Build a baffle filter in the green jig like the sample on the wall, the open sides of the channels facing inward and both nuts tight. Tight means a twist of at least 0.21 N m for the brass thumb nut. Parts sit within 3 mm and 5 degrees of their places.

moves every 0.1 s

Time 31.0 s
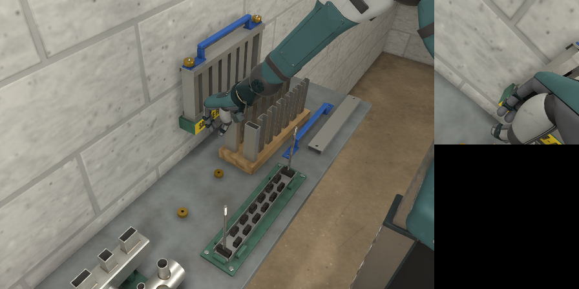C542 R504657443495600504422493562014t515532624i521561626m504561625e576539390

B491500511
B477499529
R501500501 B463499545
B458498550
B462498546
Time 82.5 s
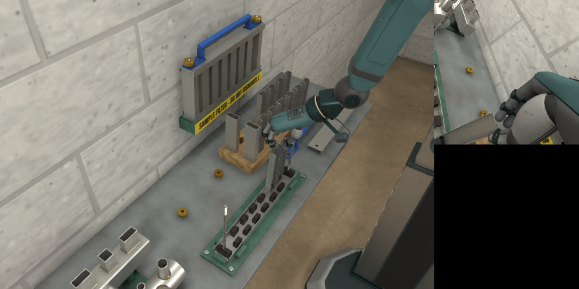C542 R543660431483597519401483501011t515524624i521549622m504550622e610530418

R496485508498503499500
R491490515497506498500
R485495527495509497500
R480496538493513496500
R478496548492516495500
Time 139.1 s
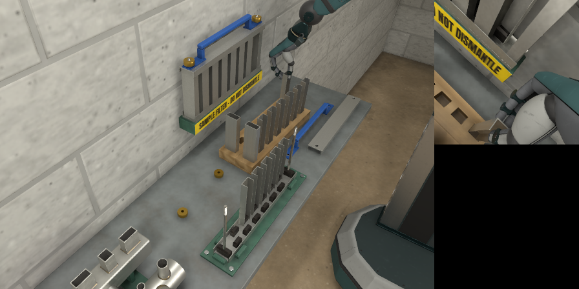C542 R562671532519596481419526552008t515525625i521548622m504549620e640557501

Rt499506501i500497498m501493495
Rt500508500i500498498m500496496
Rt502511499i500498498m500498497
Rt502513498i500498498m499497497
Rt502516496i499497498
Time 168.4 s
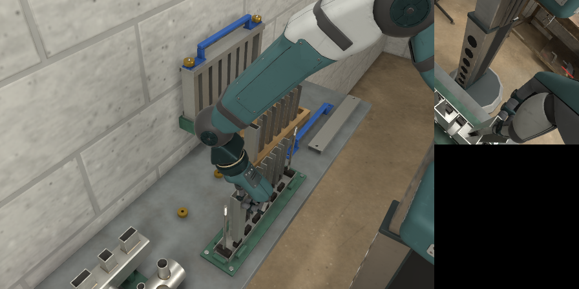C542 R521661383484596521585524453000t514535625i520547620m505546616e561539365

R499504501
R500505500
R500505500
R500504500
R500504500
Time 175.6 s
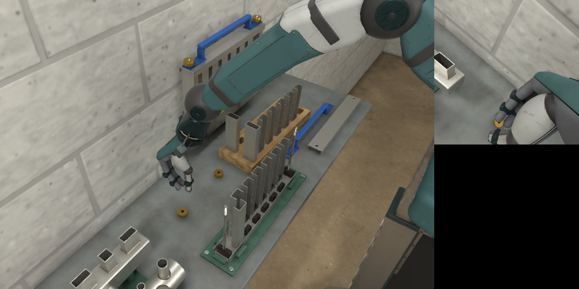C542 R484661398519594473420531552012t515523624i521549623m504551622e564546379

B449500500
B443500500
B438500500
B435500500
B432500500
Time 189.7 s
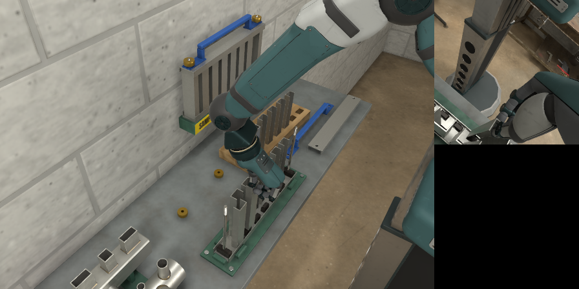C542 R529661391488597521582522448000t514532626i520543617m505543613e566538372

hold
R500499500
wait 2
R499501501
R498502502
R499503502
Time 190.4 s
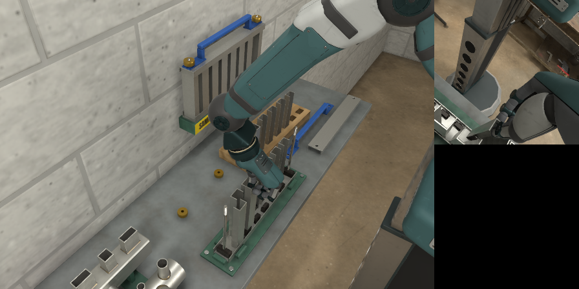C542 R528661392488597521582522448000t514532626i520543617m505543613e565539372

R500504501
R500505500
R500505500
R500505500
R500504500
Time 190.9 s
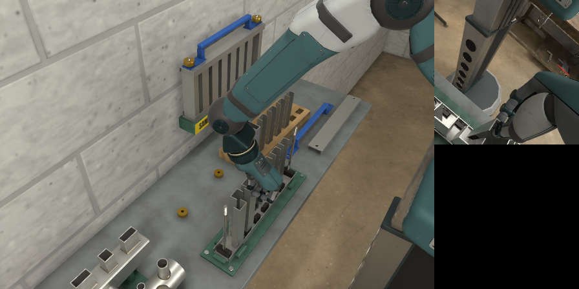C542 R528664392488597521582522448000t514532626i520543617m505543613e564540372

R500504500
R500505500
R500505500
R500505499
R501505499
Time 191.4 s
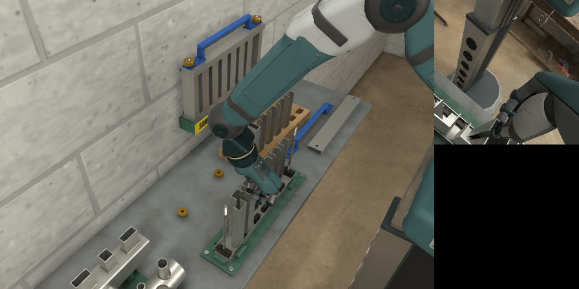C542 R528666392488597521582522448000t514532626i520543617m505543613e562542373

R501505500
R500505500
R500504500
hold
R500501500
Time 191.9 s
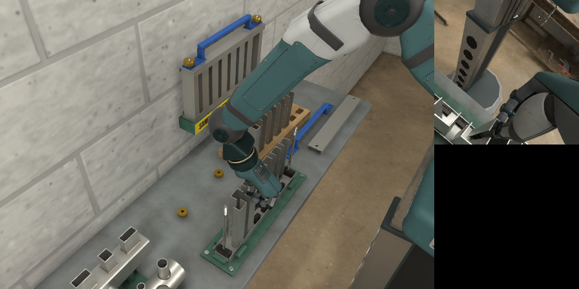C542 R528669392488597521582522448000t514532626i520543617m505543613e561543373

hold
hold
Rt501499499i500503502m500505504
Rt504494500m500508506
Rt507495499i500503502
Rt506493500i501502502m500504504
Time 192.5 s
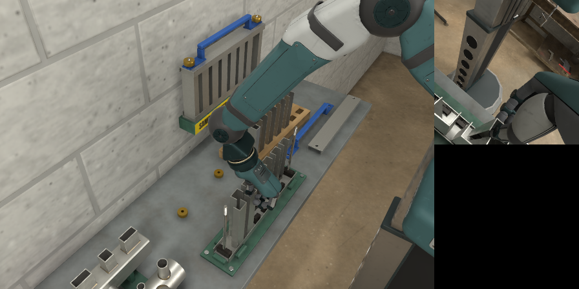C542 R528669392488597521582522448003t516529626i520545619m505549618e561543373

Rt499490500m500500502
Rt495489500
Ri500502502m500500501
Rt497499499m500500501
Rt499503499
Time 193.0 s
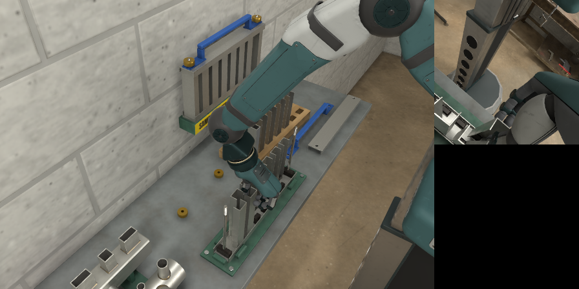C542 R528669392488597521582522448018t515517625i521549622m505550621e561543373

Rt500505499
hold
hold
R500491500t500502500
R500481500t500502500
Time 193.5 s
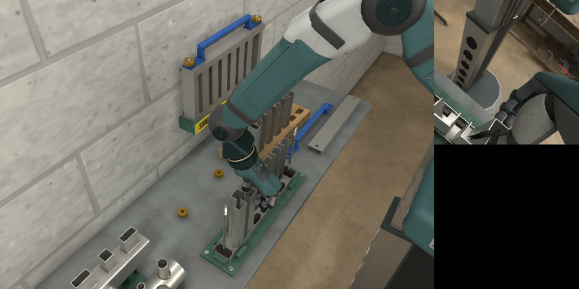C542 R528666392488597521582522448013t515522625i521549623m505550622e562543373

R501470500
R500465500
R497466500503504501500t500501500m499500500
R493471499506510501500
R487482498510519502500
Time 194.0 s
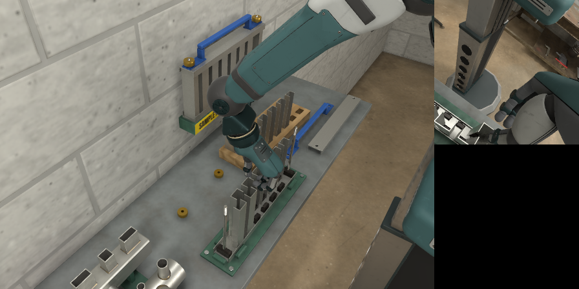C542 R526650392488595528577526441011t515523625i521549623m504550621e570534370

R481493498514527503500
R476501498516534504500
R474503499516537506500
R474504499515539507500
R475504500513541507500
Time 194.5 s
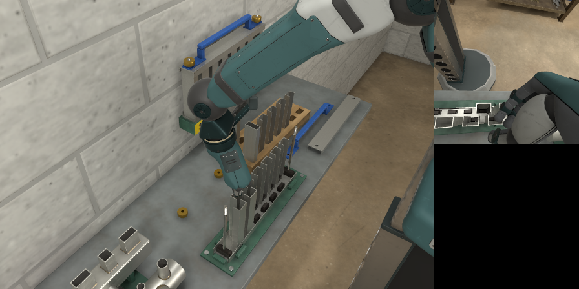C542 R514650392508584554526551418011t515523625i521549623m504550621e566537367

R474503500511541508500
R474503500510541508500
R474503500508541509500
R475503501507542509500
R475502501505542510500
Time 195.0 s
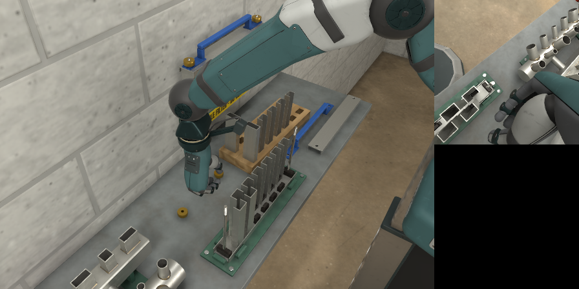C542 R502652391537579549458561433011t515523625i521549623m504550621e561541367

R476502501504542510500
R476502501502542511500
R477501500501542511500
R477501500499541511500
R478502500498541511500
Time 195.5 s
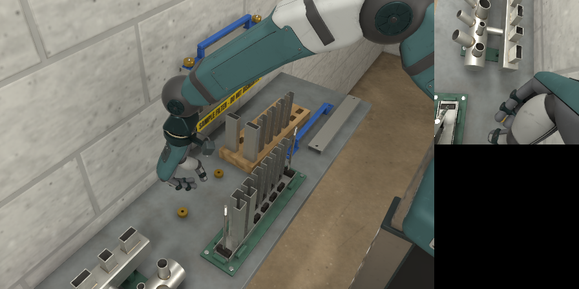C542 R490653390548586516415550485011t515523625i521549623m504550621e560544369

R478502499497541512500
R479501499495541513500
R481501498494539512500
R482502498493535512500
R486505498494528510500
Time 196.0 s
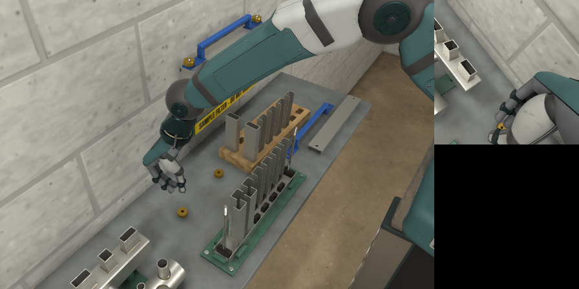C542 R479654388527594480415533542011t515523625i521549623m504550621e559544369

R491508499495520507500
R495514499497511504500
R498518500
R500513500
R500505500
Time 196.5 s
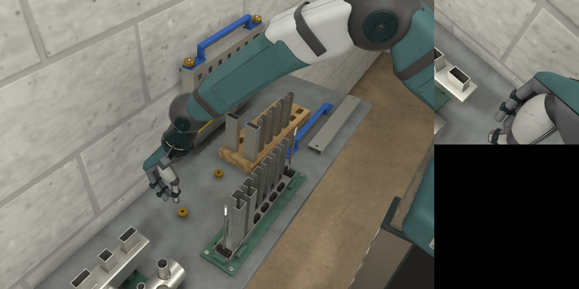C542 R476660387519594473421531552011t515523625i521549623m504550621e557547370

hold
hold
hold
B496500500
B489500500
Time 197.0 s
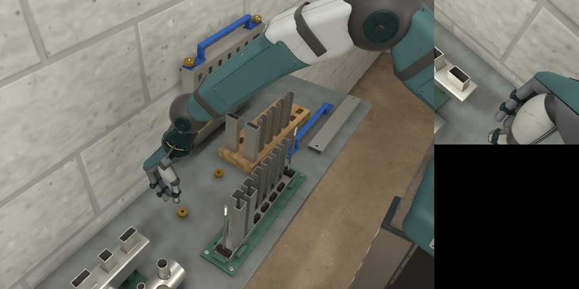C542 R477661388519594473420531552011t515523625i521549623m504550621e557547370

B481500500
B473500500
B465500500
B457500500
B451500501
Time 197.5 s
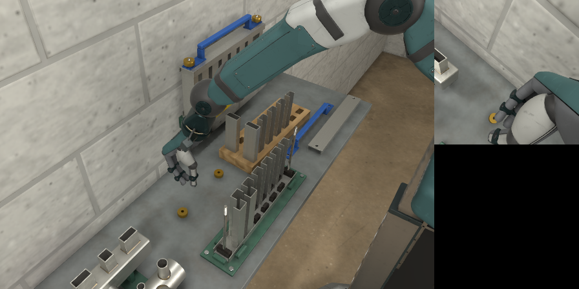C542 R487661402519594473420531552011t515523625i521549623m504550621e566547383

B445500501
B440500500
B435500500
B431500500
B429500501
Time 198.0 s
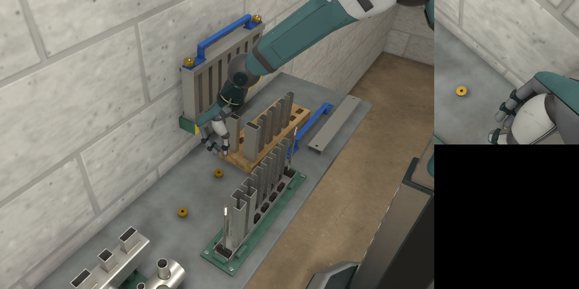C542 R507661429519594473420531552011t515523625i521549623m504550621e585547408

B427500501
B426500501
B426500500
B426500500
B428500500
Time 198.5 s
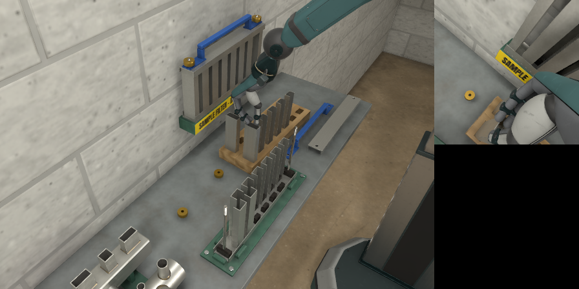C542 R529661460519594473420531552011t515523625i521549623m504550621e608547440

B431500501
B435500501
B439500500
B443500500
B450500500
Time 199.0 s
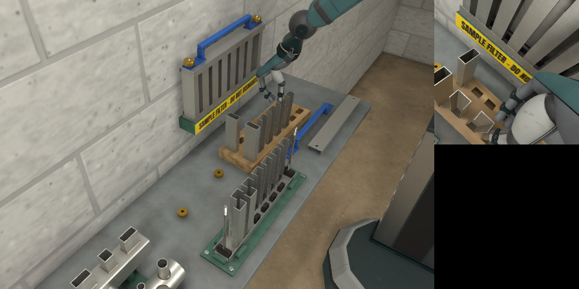C542 R548660486519594473420531552011t515523625i521549623m504550621e627547467

B457500500
B464500500
B471500500
B478500500
B487500500
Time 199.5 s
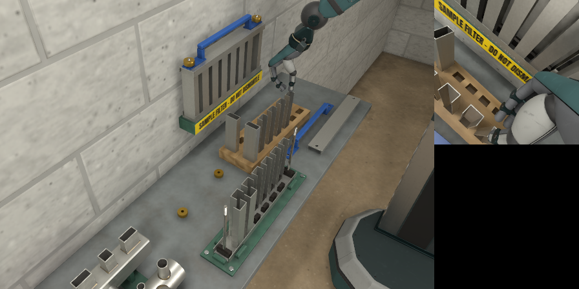C542 R557660498519594473420531552011t515523625i521549623m504550621e638547481

hold
hold
hold
hold
R501500501
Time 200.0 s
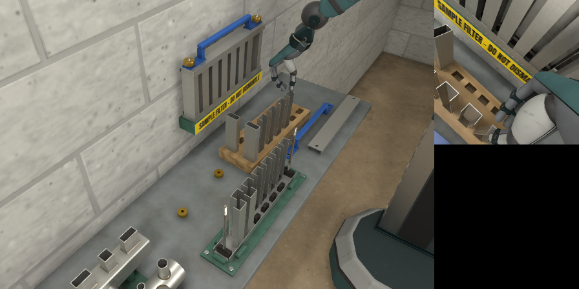C542 R558660499519594473420531552011t515523625i521549623m504550621e638547482

R502504503
R504508506501499500500
R504513506
R502517504
R501519501
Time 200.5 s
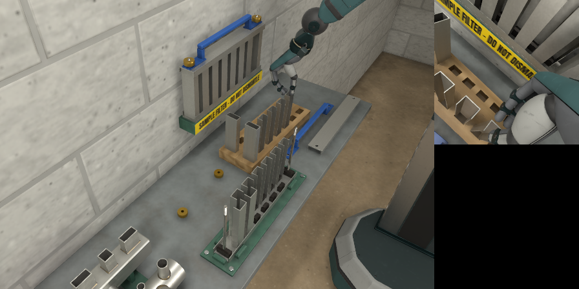C542 R559667501520595474420531551011t515523625i521549623m504550621e637549483

R500517500
R500511500
hold
hold
hold
Rt498505501i499497498m501492495
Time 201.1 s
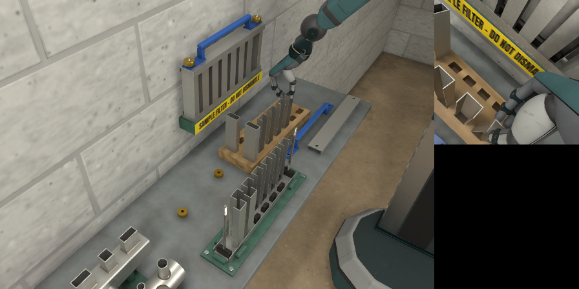C542 R559670501520595474420531551011t515523625i521549623m504550621e635552484

Rt498506501
Rt499507500m501494495
Rt501510499i500498498m500497497
Rt502511499i500498498m500498497
Rt501510499i500498498m499497497
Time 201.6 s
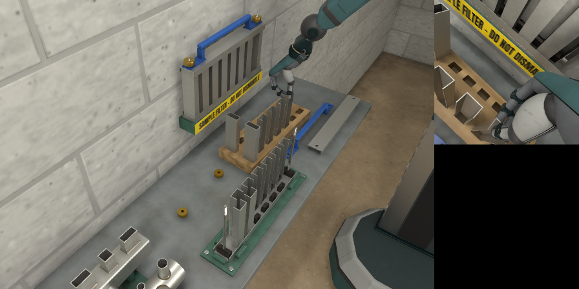C542 R559670501520595474420531551000t514532626i520545620m505544616e635552484

Rt501512498i500496498
Rt502516496i500495497
Rt502518494i500496497m499496496
Rt501519494m499495496
Rt500519493
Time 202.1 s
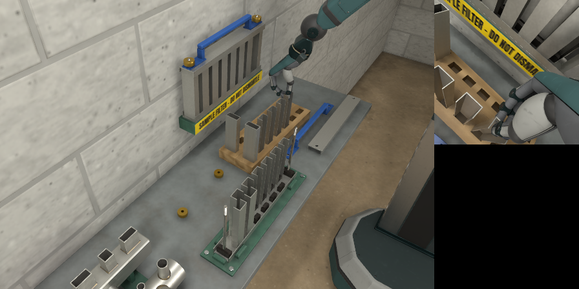C542 R559670501519595474420530551000t515534625i522545619m505545616e635552484

hold
hold
hold
R500492500
R501482499500499500500
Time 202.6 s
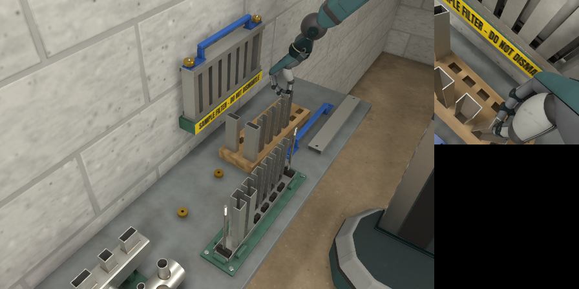C542 R559668501520595474420531551000t514534625i522546619m505545616e636551484

R502475499501496499500
R504472498502491497500
R508475498504482494500
R513479496506472491500
R517481495507465489500
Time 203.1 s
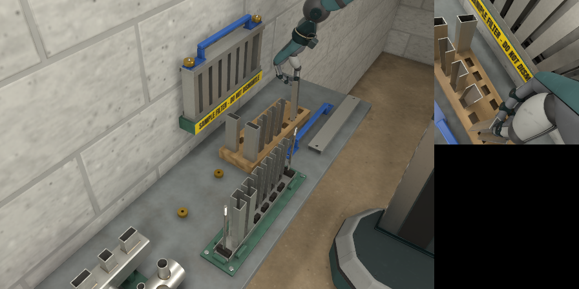C542 R564656501534593490410536526000t514534625i522546619m505545616e640544482

R519480494507461489500
R520481493506459489500
R520481493505459489500
R521482494504459489500
R522481494502458489500
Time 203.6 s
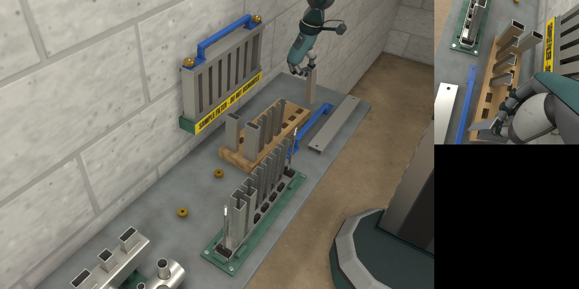C542 R574647499544586526418550472000t514534625i522545619m505545616e645539478

R523481494501458489500
R523481494500458490500
R523481494499458490500
R524481495498459491500
R525481495496459491500
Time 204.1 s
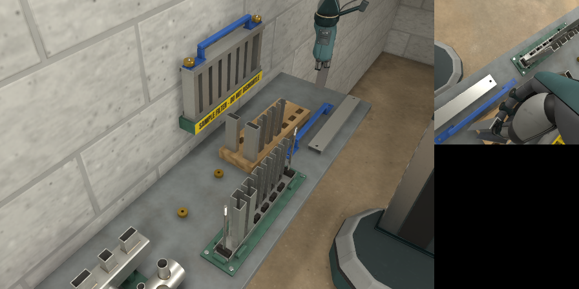C542 R585637498526580555469560427000t514534625i522545619m505545616e651532475

R525480495495459491500
R525479496494458491500
R525479496492458491500
R525479497491459491500
R525478497490460492500
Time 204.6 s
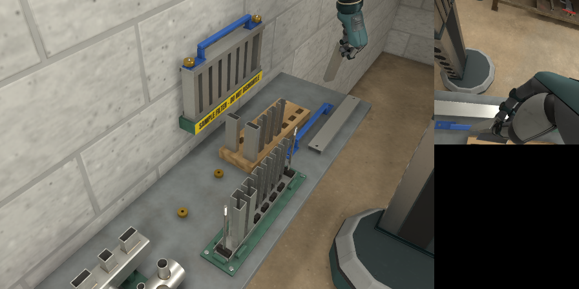C542 R598625496492586551544549425000t514534625i522546619m505545616e661526472

R524479497489462493500
R522480497488465493500
R518484498489471494500
R514488498491478496500
R507493498495488497500
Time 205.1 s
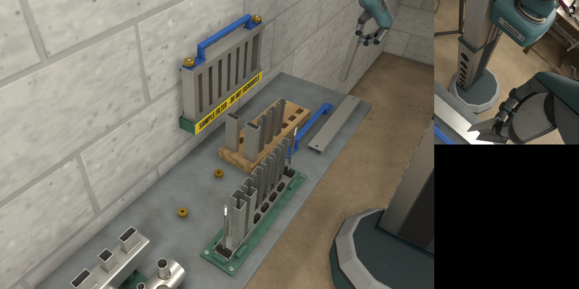C542 R607617494479594526581532451000t514534625i522545619m505545616e670521471

hold
R499500499
hold
hold
hold
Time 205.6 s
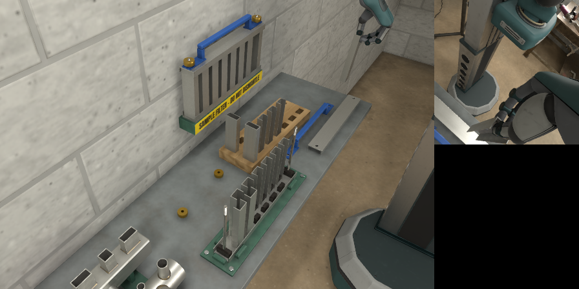C542 R607617494480595526582531452000t514534625i522545619m505545616e670521471

B502500500
B507500500
B515500500
B524500500
B532500500
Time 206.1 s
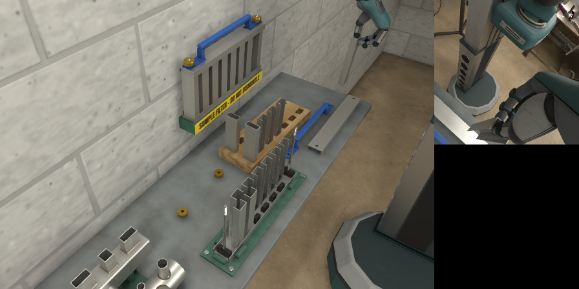C542 R603617488480595526582531452000t514534625i522545619m505545616e667521467

B539500500
B546500499
B553500499
B559500499
B564500500
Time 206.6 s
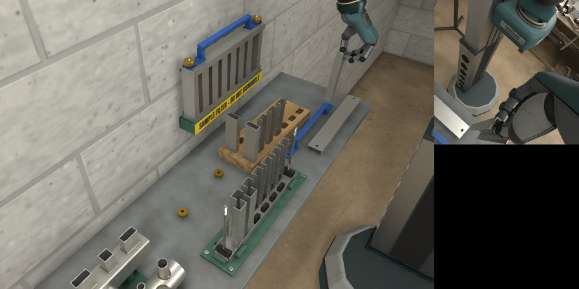C542 R587617467480595526582531452000t514534625i522545619m505545616e652521447

B568500499
B571500499
B573500499
B574500500
B574500500
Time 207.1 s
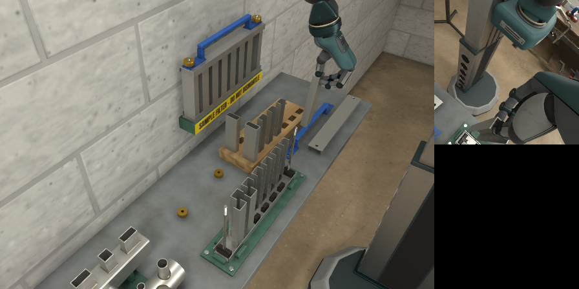C542 R568617439480595526582531452000t514534625i522545619m505545616e631521417

B573500499
B572500499
B570500499
B566500499
B561500499
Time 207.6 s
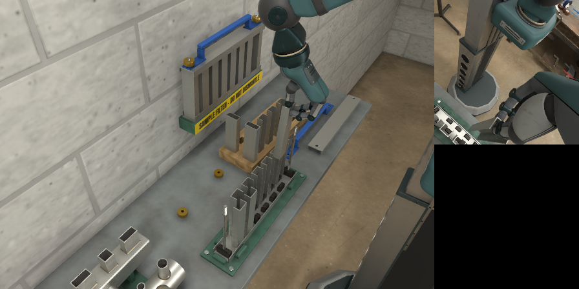C542 R544617407480595526582531451000t514534625i522545619m505545616e609521387

B556500500
B550500500
B543500500
R501499501 B536500500
B528500500
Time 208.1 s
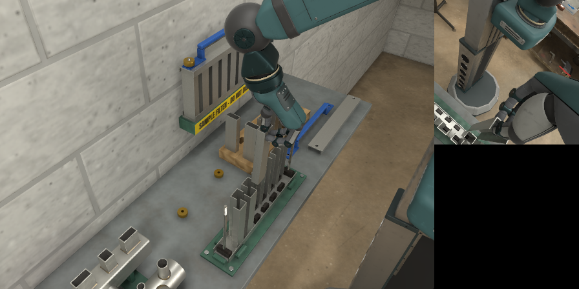C542 R530617388480595526582531451000t514534625i522546619m505545616e594521367

B520500499
B511500500
hold
hold
hold
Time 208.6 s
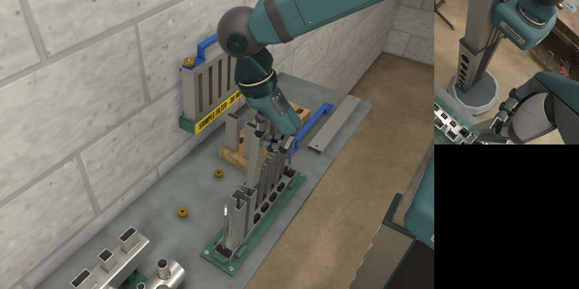C542 R528617386480595526582531451000t514534625i522545619m505545616e591521362

hold
hold
R505503508499500500500
R510506517498500499500
R515511524497501499500
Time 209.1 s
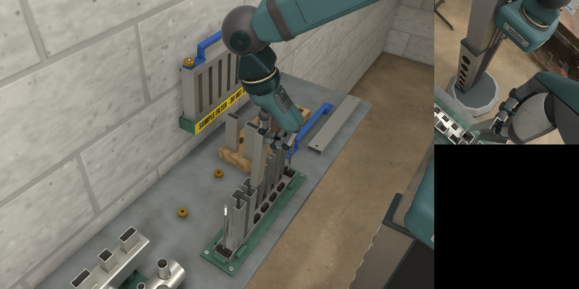C542 R530618389481595524582529451000t514534625i522546619m505545616e591521364

R517517526496501499500
R516525522496500499500
R512533516497500500500
R507542508
R503548502
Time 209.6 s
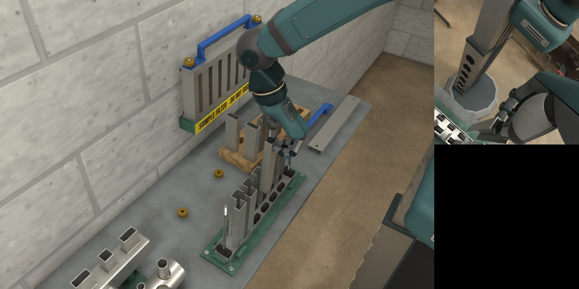C542 R538636399482596519582526449000t514534625i522546619m505545616e587524371

R500549499
R498544500
R497536502
R496528503
R496523503500501500500
